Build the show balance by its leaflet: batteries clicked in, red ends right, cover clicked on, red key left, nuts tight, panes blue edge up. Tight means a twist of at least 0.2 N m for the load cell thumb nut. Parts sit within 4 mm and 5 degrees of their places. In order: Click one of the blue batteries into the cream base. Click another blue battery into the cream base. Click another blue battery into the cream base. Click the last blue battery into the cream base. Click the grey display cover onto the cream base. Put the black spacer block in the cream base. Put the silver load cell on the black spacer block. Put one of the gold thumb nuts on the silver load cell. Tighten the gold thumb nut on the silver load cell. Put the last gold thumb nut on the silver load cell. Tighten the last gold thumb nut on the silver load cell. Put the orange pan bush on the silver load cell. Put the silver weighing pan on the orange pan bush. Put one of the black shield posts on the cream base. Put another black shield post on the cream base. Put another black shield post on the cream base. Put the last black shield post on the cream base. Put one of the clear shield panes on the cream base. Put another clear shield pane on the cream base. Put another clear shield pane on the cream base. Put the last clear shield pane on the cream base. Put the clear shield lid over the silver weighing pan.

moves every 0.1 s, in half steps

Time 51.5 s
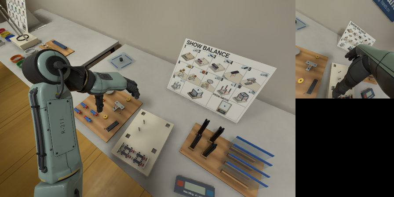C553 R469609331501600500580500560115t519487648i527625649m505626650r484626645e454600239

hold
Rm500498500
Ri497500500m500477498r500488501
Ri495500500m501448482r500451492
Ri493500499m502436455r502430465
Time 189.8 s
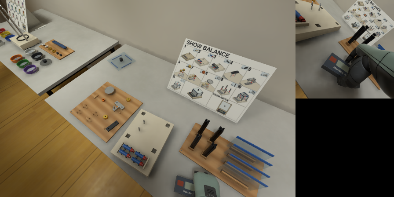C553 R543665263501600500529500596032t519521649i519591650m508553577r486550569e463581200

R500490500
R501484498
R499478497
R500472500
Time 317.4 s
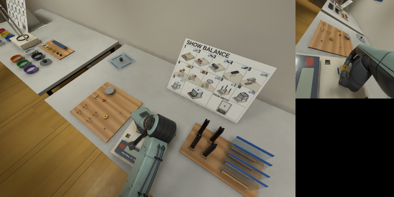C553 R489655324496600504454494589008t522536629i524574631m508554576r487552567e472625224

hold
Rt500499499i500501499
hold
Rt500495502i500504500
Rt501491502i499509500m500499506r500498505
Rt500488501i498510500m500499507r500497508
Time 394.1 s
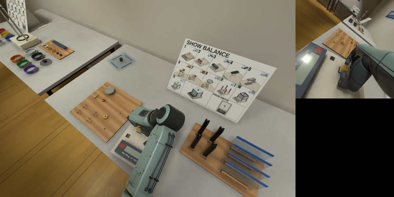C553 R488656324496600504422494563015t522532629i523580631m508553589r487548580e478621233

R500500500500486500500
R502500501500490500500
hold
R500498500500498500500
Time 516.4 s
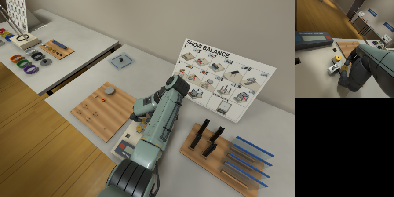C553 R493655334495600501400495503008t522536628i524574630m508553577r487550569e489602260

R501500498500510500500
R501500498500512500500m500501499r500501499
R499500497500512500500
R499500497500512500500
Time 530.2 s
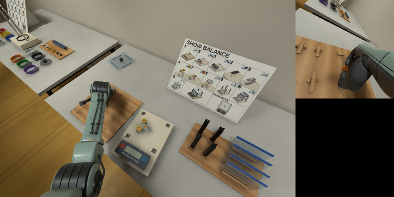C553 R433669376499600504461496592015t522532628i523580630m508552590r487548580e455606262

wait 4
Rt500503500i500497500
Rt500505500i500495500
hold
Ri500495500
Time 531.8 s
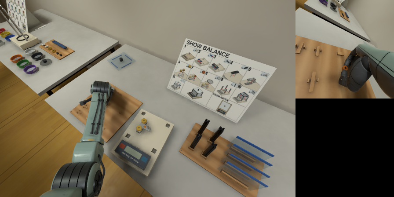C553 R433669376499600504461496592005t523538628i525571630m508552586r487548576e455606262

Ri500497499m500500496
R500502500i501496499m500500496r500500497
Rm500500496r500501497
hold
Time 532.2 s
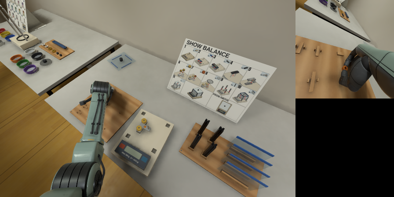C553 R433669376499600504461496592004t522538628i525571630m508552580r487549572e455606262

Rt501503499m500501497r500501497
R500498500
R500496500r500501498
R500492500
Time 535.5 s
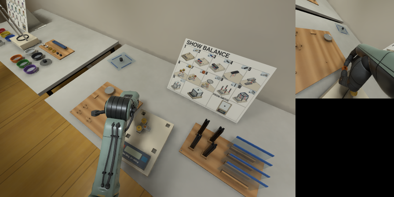C553 R475646342500600504505496600005t522538628i525571631m508553578r487550569e465624230

R562502452498522499500
R562500452498524499500
R562500452498524499500
R561502453498522499500
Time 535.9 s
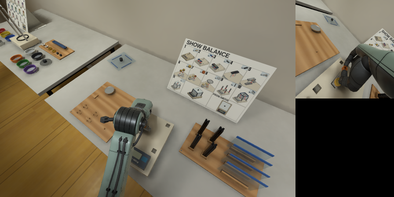C553 R491647330501600504525496597005t522538628i525571631m508553578r487550569e466626223

R551504461498518499500
R538506470498516499500
R524510482
R513514491
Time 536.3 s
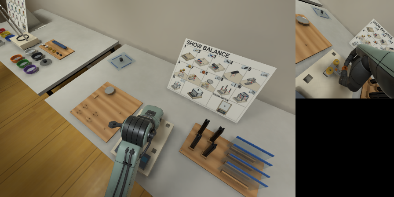C553 R500648323502600503536496593005t522538628i525571631m508553578r487550569e466627218

hold
R501502498500502500500
R500500500
hold
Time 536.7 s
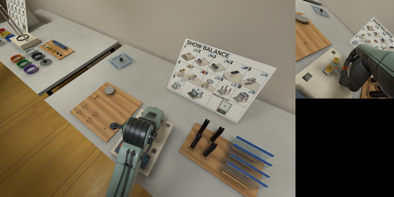C553 R500649323502600503537497593005t522538628i525571631m508553578r487550569e466627217

hold
R499500502
R497502501
hold
R497502501
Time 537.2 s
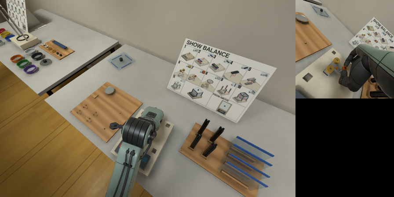C553 R500650323502600503537497593005t522538628i525571631m508553578r487550569e466627217

hold
R500502500
R500502500
R500504500
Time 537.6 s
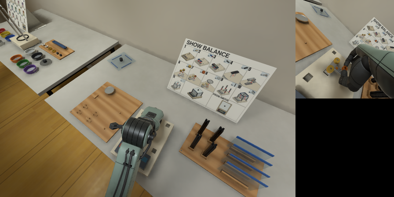C553 R500650323502600503537497593005t522538628i525571631m508553578r487550569e466627217

hold
R500502500
R500502500
R500504500
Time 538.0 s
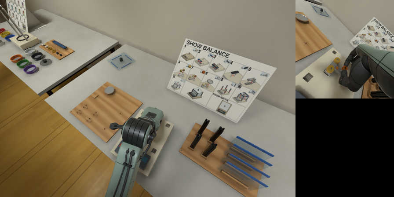C553 R500651323502600503537497593005t522538628i525570631m508553578r487550569e466627217

hold
R500502500
R500502500
R498504499
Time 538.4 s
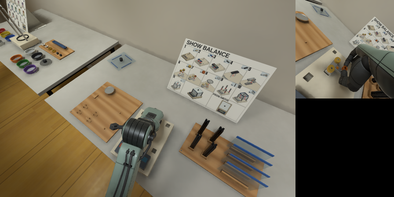C553 R500651323502600503537497593005t522538628i525570631m508553578r487550569e465627217

hold
R500502500
R502504501
R500506500
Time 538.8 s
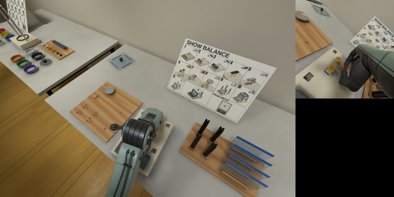C553 R500652323502600503537497593005t522538628i525570631m508553578r487550569e465627217

R500506500
R500506500
R501508498
R501508498
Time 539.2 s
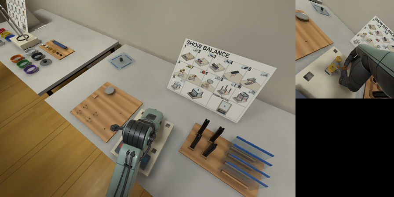C553 R500654323502600503536497593005t522538628i525570631m508553578r487550569e465627216

R500506500
R500506500
R500506500
R500504500
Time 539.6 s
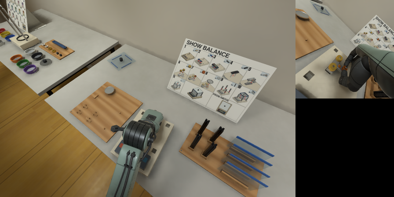C553 R500655323502600503537497593005t522538628i525570631m508553578r487550569e465627216

R500502500
R500502500
R500502500
R500502500
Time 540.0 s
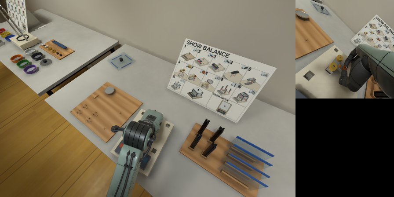C553 R500655323502600503537497593005t522538628i525570631m508553578r487550569e465628215

R500504500
hold
R500502500
R500500500
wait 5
Rt501502499i500498499
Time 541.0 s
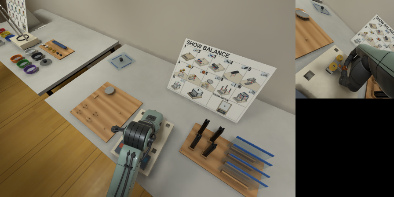C553 R500656323502600503537497593005t522538628i525570631m508553578r487550569e465628215

Rt500501500i500499500
Rt500499500i500501500
hold
Rt500499500i500501500
Rt500498500i500501500
Rt500494501i499505500
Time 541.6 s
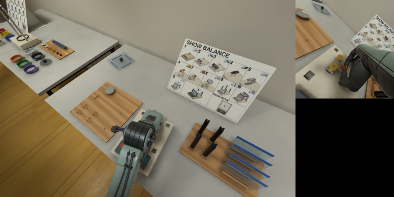C553 R500656323502600503537497593007t522536628i524572631m508553578r487550569e465628215

Rt500493501i499509500m500499505r500499505
Rt500496500m500500507r500499506
Rt500500499i499504500m500500507r500498508
Rt500502500m500500506r500499506
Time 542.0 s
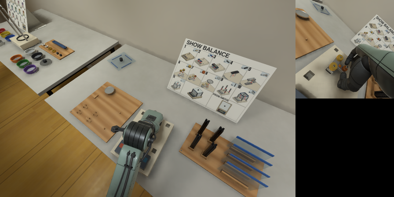C553 R500656323502600503537497593018t522530629i523581631m508553584r487549575e465628215

Rt500502500m500500505
Rr500500502
hold
hold
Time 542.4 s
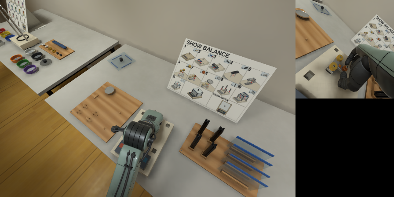C553 R500656323502600503537497593016t522532629i523581631m508553589r487548579e465628215

R500488500
R498474499
R497462501
R491456506500498500500
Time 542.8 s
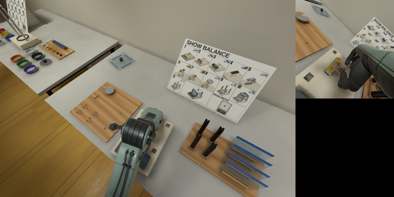C553 R499650323502600503536496593016t522532629i523581631m508553589r487548579e465627217

R476464527500496500500
R458480547500492500500t500498500i500502500
R447492556497490501500t500495500i499505500
R443496563499490502500t500491500i499508499
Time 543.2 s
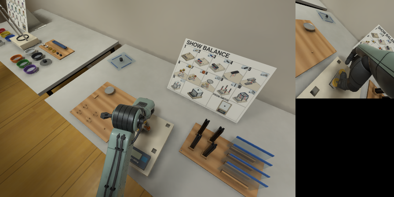C553 R490645334502600502531497595021t522529629i522584631m508553589r487548579e466625225

R444498566500490500500t498490505i498510504
R445500564500490500500t497489510i498509509
R445500564502490501500t496490515i498507514
R444498566502490501500t499491514i499509514
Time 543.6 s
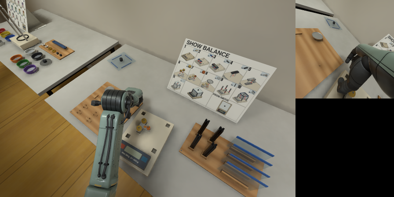C553 R477646348501600502523498597041t519515642i520596643m508553589r487548579e464621236

R442498565502490501500t502494509
R443498563502490501500t502497504i500504504
R443500563502490501500t502499501
R443502563502490501500
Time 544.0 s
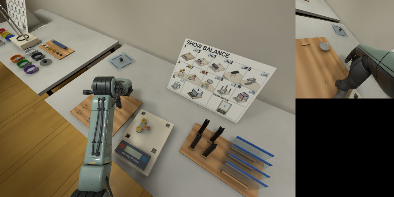C553 R464645363501600502516498599048t521511648i520602650m508553589r487548579e461616248

R444504566t501499500
R444504566503498499500t498499500
R445506564
R445506564
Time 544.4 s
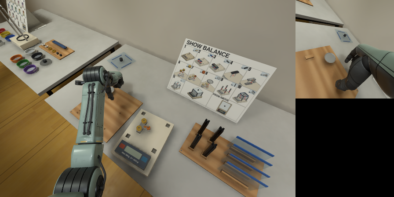C553 R453647375501600502514498599048t520510648i520602650m508553589r487548579e456608260

R445506564502500501500
R446506563
R456512550
R470516536
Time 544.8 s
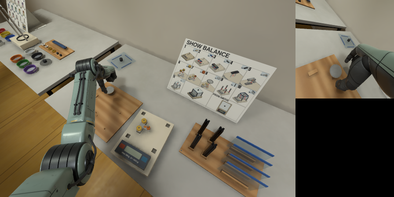C553 R441649389501600501513498599048t520510648i520602650m508553589r487548579e451597272

R484522518
R496522507
R502516501
hold
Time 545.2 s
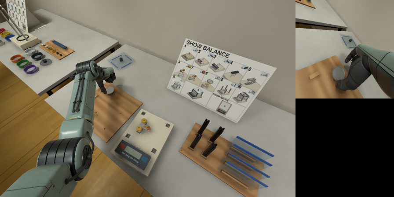C553 R439653391501600502514498599048t520510648i520602650m508553589r487548579e449594274

hold
hold
R501504498
R500510500
R502514501
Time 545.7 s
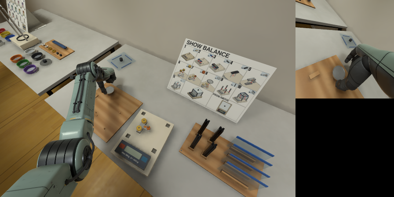C553 R439654391501600503514497599048t520510648i520602650m508553589r487548579e449594274

R502516501
R502520501
R500522500
R500520500
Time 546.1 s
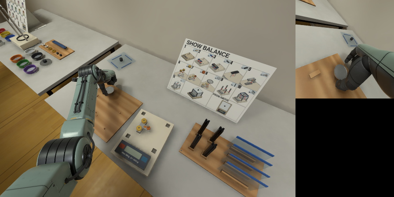C553 R439658391501600502514497599048t520510648i520602650m508553589r487548579e449594275

R500520500
R502514501
R502508501
R500504500
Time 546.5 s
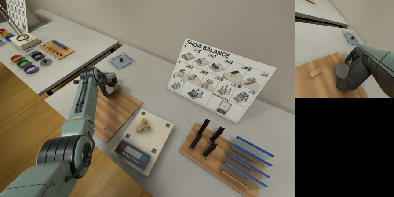C553 R440661392501600503514497599048t520510648i520602650m508553589r487548579e449593275

hold
hold
hold
Rt500503497i500496494
Rt500506492i500494492
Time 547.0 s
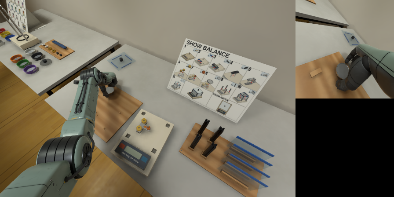C553 R439662391501600503514497599045t520512647i520598646m508553589r487548579e449593275

Rt500505492i500495491
Ri501496492
Rt501503493i502496492
Rt502506490i502496492
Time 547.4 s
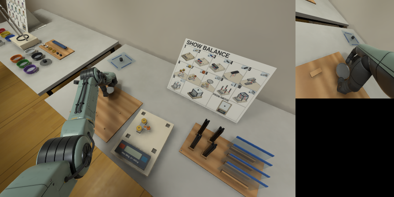C553 R439662391501600503514497599037t520517639i521593636m508553589r487548579e449593275

Rt501505490i501496494
Rt501505494i501496497
Rt500504497i500496499
Rt501503499i501495500
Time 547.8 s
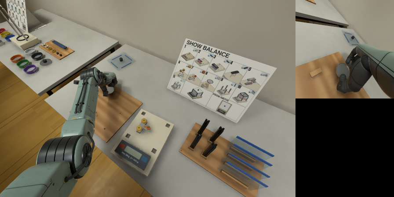C553 R439662391501600503514497599027t522524629i522587631m508553589r487548579e449593275

Rt501502500i501495500
Rt501502500i501495500
Rt500504500i500495500
Rt500505500i500495500
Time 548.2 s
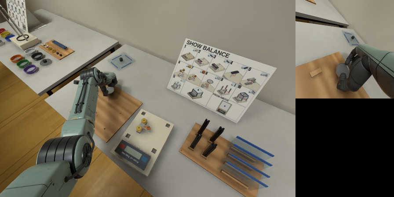C553 R439662391501600503514497599020t522528629i523580631m508553589r487548579e449593275

Ri501495500
Rt500504500i501495500
Rt500503500i501495500
Rt500503500i500495500
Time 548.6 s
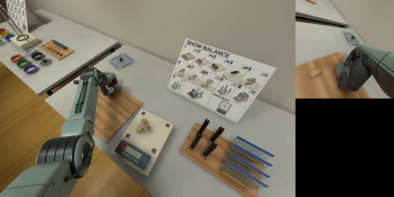C553 R439662391501600503514497599012t523533629i524574631m508553589r487548579e449593275

Rt499504500i500495500
Rt499504500i500495500
Rt500504500i501495500
Rt500504500i500495500
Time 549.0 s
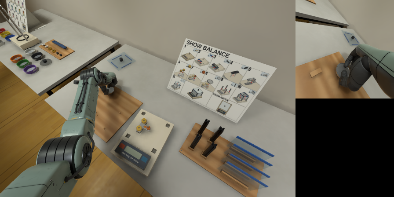C553 R439662391501600503514497599004t522537629i525568631m508553589r487548579e449593275

Rt500504500i500495500
Rt500504500i500495500
Rt500505500
Rt500505500i500498500
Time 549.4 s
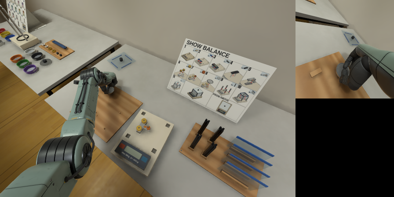C553 R439662391501600503514497599000t522542629i525563631m508553589r487548579e449593275

Rt500505500
Rt500505500
Rt500505499
Rt500501499i500498499
Rt501503498i501496498m500500497r500500498
